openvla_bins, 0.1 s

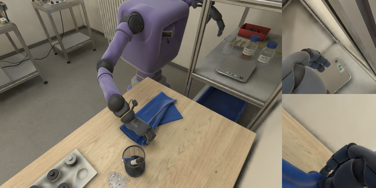R 33 189 674, 33 84 44, 66 13 -74, 0, tips 17 30 106, 26 44 107, 7 44 107. L 376 -341 871, 3 71 70, -75 -45 49, 83, tips 17 11 104, 26 -92 107, 7 -92 107. Camera 1553, -3 -71 -70

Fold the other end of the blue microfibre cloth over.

128 127 129 128 128 128 0 128 128 128 128 128 128 128 128 128 128 128 128 128 128 128 255 128 128 128 128 128 128 128 128 128
